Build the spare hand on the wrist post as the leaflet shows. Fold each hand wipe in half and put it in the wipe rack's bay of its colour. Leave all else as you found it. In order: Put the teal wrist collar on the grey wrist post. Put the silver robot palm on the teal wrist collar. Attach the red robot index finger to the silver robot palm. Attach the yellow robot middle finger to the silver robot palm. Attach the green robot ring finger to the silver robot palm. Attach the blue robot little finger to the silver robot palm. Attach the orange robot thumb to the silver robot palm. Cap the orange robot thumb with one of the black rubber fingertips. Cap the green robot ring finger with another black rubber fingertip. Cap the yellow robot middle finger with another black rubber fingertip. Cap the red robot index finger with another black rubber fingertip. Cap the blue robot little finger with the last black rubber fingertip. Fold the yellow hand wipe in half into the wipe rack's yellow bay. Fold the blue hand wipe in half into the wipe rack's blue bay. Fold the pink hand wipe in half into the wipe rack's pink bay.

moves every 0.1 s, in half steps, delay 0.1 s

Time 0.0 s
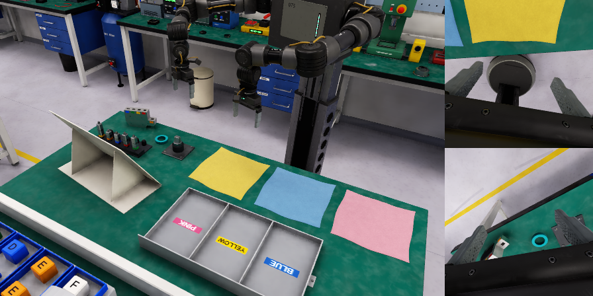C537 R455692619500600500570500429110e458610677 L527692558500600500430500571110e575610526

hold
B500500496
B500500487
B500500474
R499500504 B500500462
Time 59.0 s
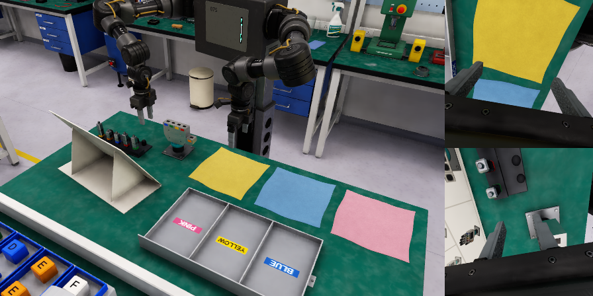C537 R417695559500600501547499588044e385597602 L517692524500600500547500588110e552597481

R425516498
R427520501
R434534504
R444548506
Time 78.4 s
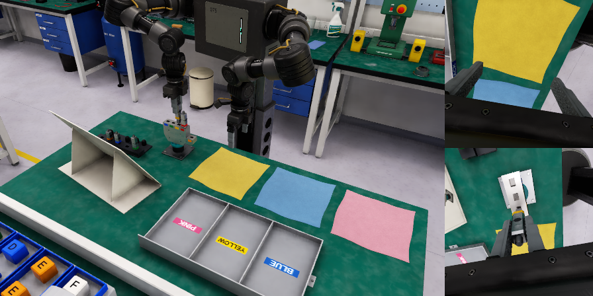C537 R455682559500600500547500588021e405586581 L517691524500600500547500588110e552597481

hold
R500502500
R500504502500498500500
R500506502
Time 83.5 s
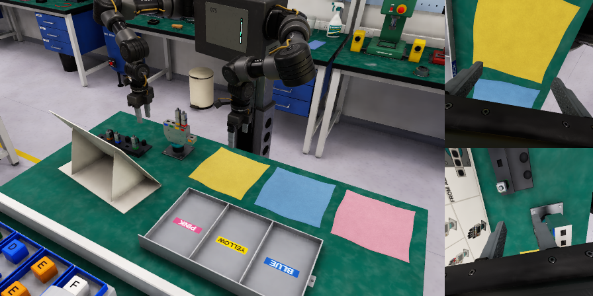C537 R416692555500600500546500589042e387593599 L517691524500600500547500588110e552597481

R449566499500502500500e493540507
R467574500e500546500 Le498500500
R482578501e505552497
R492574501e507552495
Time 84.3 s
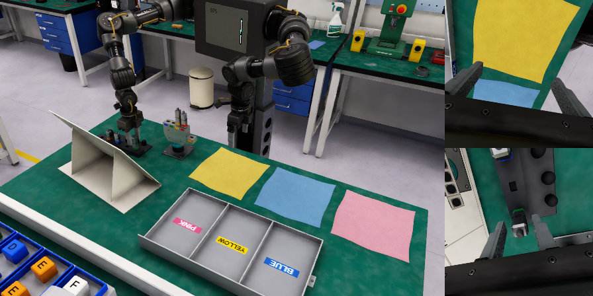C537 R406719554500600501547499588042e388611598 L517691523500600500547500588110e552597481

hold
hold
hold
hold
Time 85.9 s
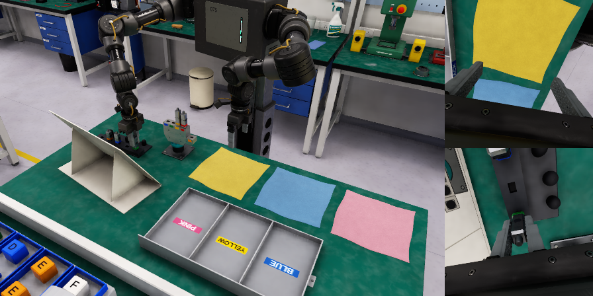C537 R406719554500600500547500588021e388610598 L517692523500600500547500588110e552597481

R500446502
R500432502
R500424502500500500500
R500420500e490440510
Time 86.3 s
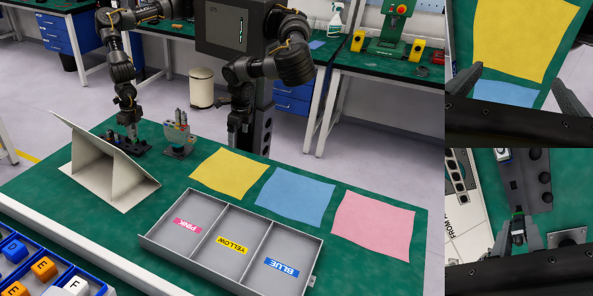C537 R406707554500600500547500588021e385601601 L517692524500600500547500588110e552597481

R500420500e494438509
R504422501e496442509
R512422502e498446510
R527432507e503454505
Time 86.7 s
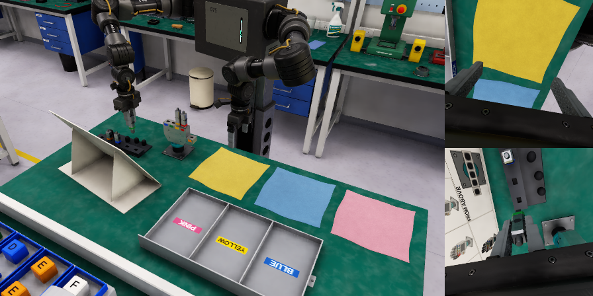C537 R407690554500600500547500588021e384589603 L517691524500600500547500588110e552597481

R545442510e506460499
R561460511e512472490
R571474513e516482481
R577484514e521490473
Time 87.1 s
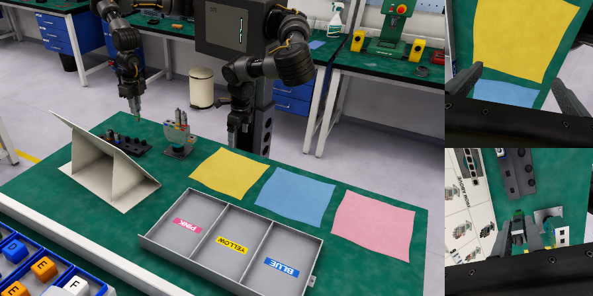C537 R417679557500600500547500588021e387582601 L517692524500600500547500588110e552597481

R577488512e524492470
R579492514e527496466
R579490514e529494465
R578494516e533496463
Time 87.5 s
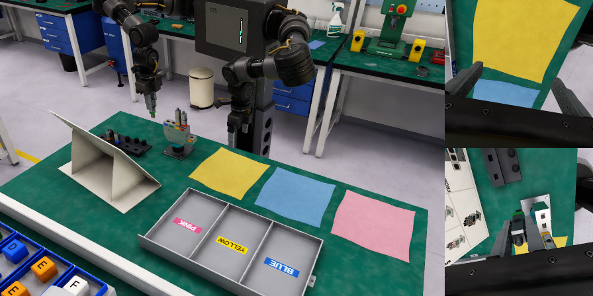C537 R433677560500600500547500588021e392581594 L517691523500600500547500588110e552597481

R574500516
R559514511
R541530508
R522536504
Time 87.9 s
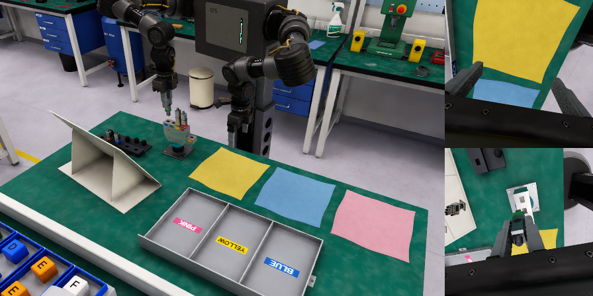C537 R447678562499600500547500588021e399584587 L517691524500600500547500588110e552597481

R508530501
R500518500498500500500
hold
hold
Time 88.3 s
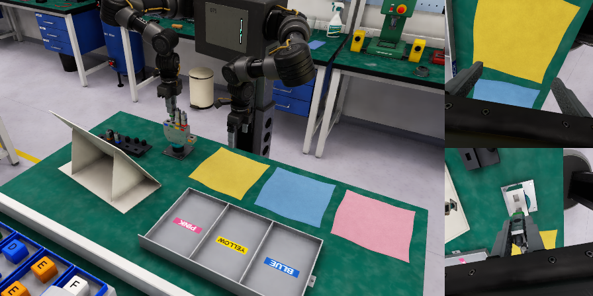C537 R448684563500600500547500588021e400587586 L517692523500600500547500588110e552597481

hold
hold
hold
R502502500
R502504498500498500500
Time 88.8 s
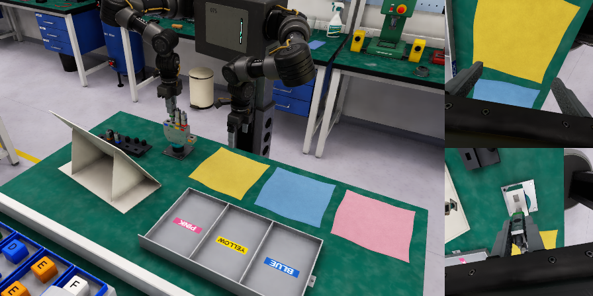C537 R449684563500600499547501588021e400587586 L517692524500600500547500588110e552597481

R502506498
R502506498
R500508500
R500508502
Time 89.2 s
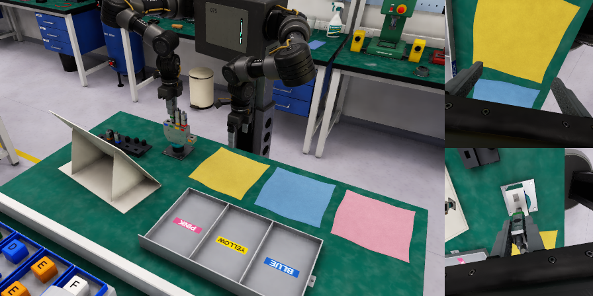C537 R449685562500600500546501589021e400589585 L517692524500600500547500588110e552597481

R500508502
R500508502
R500508500
R500508500
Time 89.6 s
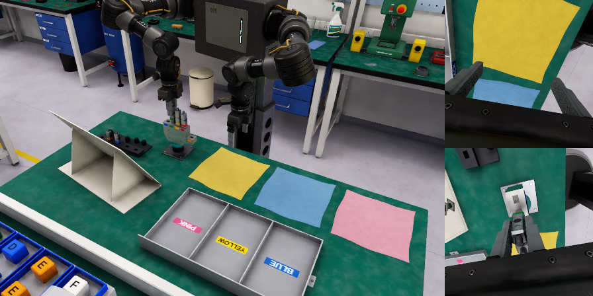C537 R449687562500600500546500589021e400590585 L517691524500600500547500588110e552597481

R500508500
R500508500
R500508500
R500508500
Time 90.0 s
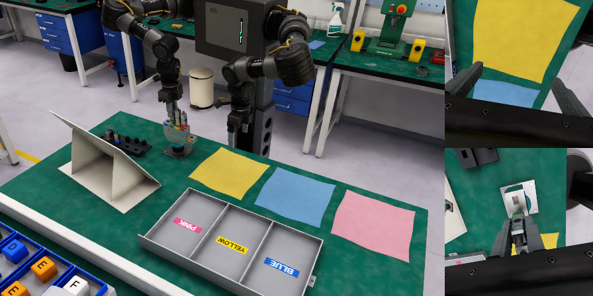C537 R449689562500600500546500589021e400592585 L517692524500600500547500588110e552597481

R500508500
R500508500
R500508500
R500508500
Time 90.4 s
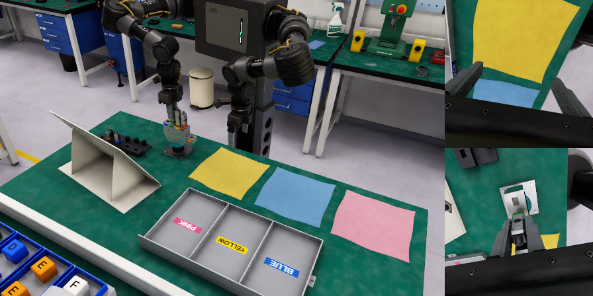C537 R449691562500600500546500589021e400593585 L517692524500600500547500588110e552597481

R500508500
R500508500
hold
hold
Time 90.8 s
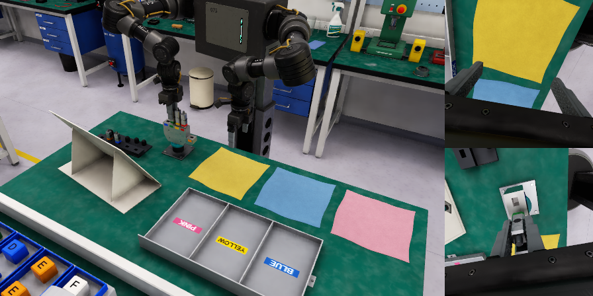C537 R449691562500600500546501589021e400594584 L517691524500600500547500588110e552597481

R498500500
hold
hold
hold
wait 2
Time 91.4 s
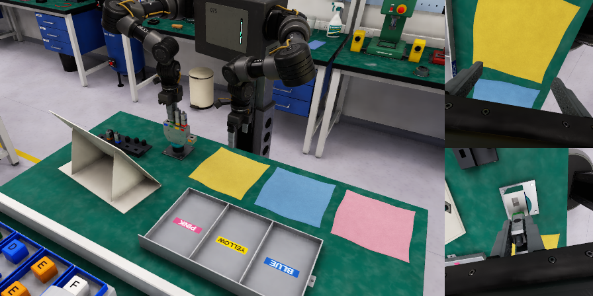C537 R449691562500600500546500589021e400594585 L517691524500600500547500588110e552597481

R500500498500500500517
hold
hold
hold
hold
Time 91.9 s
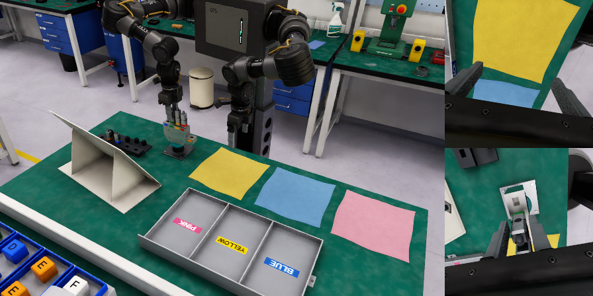C537 R449691562500600500546500589038e400594585 L517691524500600500547500588110e552597481

R500500502
hold
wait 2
R500488500
R500472500
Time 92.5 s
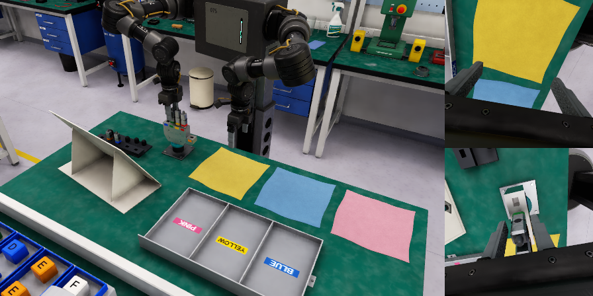C537 R449690562500600500546500589038e400593585 L517692523500600500547500588110e552597481

R502452500
R498440502
R481436503
R461444503
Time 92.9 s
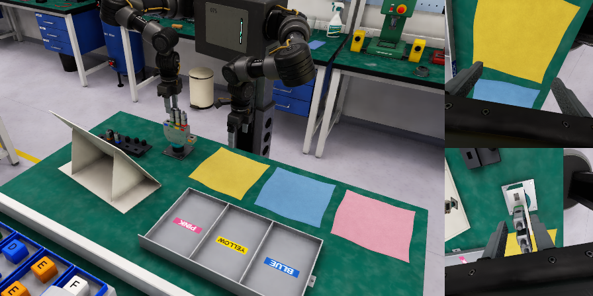C537 R447679562500600499546501589038e398584588 L517692523500600500547500588110e552597481

R440480503
R424514504
R416534505e457518547
R416536505
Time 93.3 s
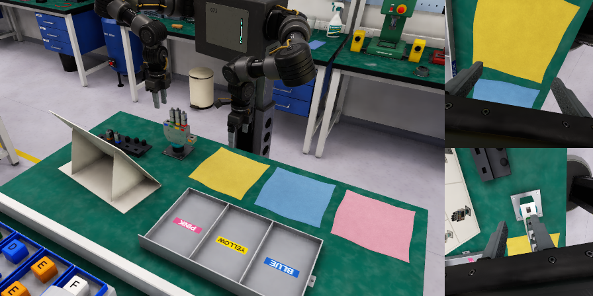C537 R433679563500600500546500589038e390584597 L517691524500600500547500588110e552597481

R418536505
R417534507500502502505
R417534507
R415536507
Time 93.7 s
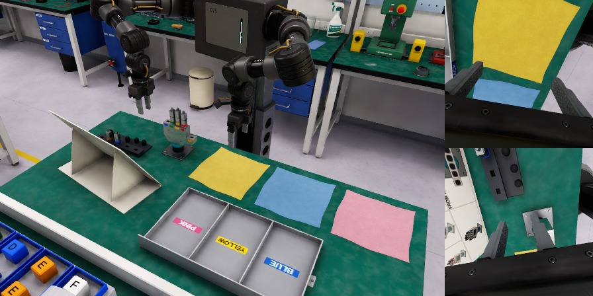C537 R415686564500600500547500588040e382589607 L517691524500600500547500588110e552597481

R417536507500500500500
R415534507
R417536507e485516528
R422538506
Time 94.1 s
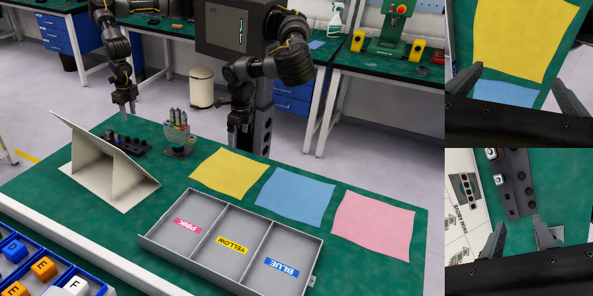C537 R398694565500600500547500588043e378593614 L517691524500600500547500588110e552597481

R430548504
R442562504
R461576501
R478584500
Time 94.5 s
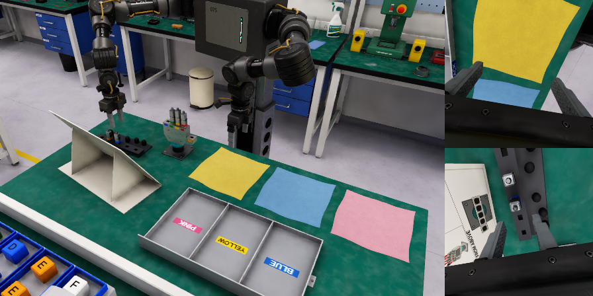C537 R385707566500600500547500588043e377602615 L517692524500600500547500588110e552597481

R494578501
R500568500
R502552500
R500536500e508520489
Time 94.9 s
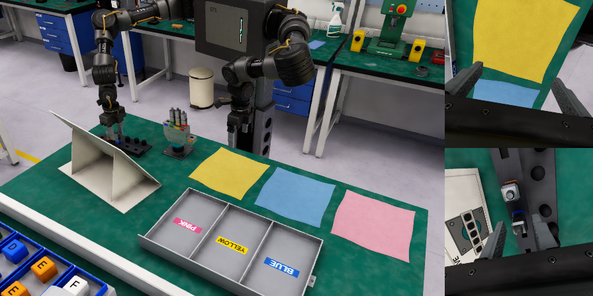C537 R384721566500600500547500588043e379612613 L517692524500600500547500588110e552597481

R500518500
hold
hold
hold
R500500502500500500460
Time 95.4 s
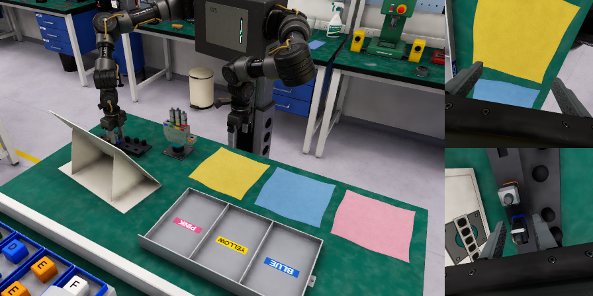C537 R384724566500600500547500588043e380613612 L517691524500600500547500588110e552597481

R500500500500500500460
R500500500500500500460
R500500500500500500471
hold
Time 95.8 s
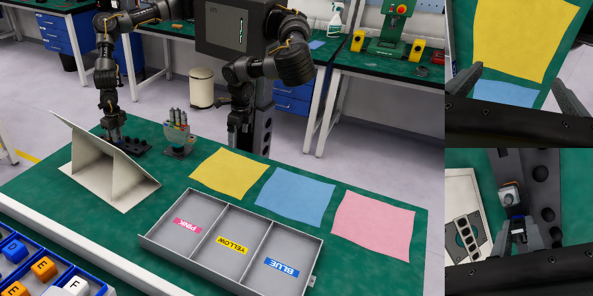C537 R384724566500600500547500588021e380613612 L517692524500600500547500588110e552597481

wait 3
R500488500
R500474500
R500458498
R502444498
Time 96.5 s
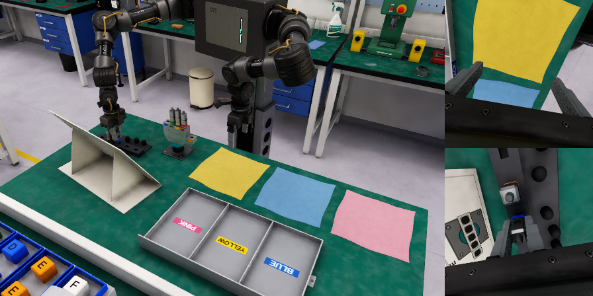C537 R384719566500600500547500588021e379610613 L517692524500600500547500588110e552597481

R502432500
R500422500
R500420502
R500420502e494442513
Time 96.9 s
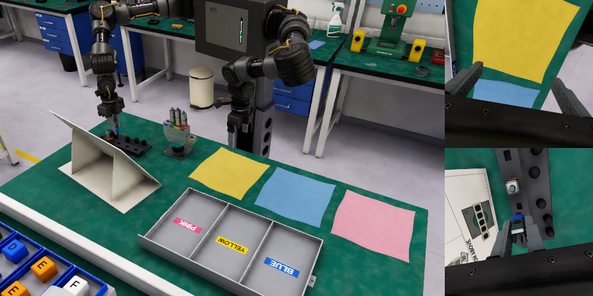C537 R384704566499600500547501588021e376600617 L517692524500600500547500588110e552597481

R502422500e499442508
R508424499
R527430499
R543438498
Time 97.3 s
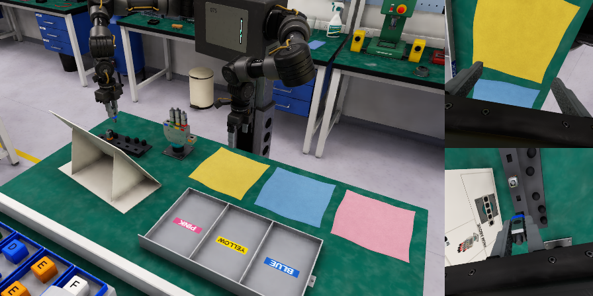C537 R386688566499600499547501588021e376589619 L517691524500600500547500588110e552597481

R561458499
R571474499
R580488498502502498500
R580492498
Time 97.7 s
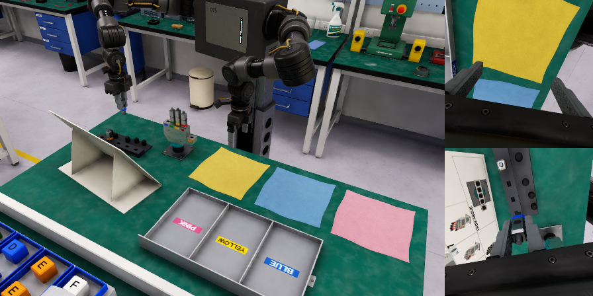C537 R401681566500600500547500588021e378585615 L517691524500600500547500588110e552597481

R580494498e519492465
R579494500
R579494500
R577492500
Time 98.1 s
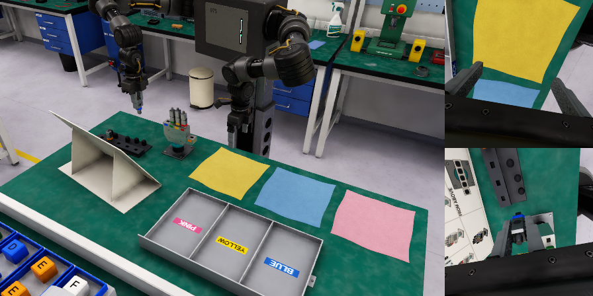C537 R417680566500600500548500588021e382584607 L517691524500600500547500588110e552597481

R578492498
R578494498
R578498498
R573504499e538500450
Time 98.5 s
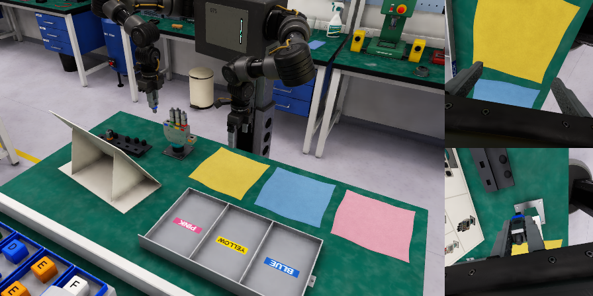C537 R434679566500600501548500588021e389584597 L517691524500600500547500588110e552597481

R559520501
R540536501
R520540500
R506530501
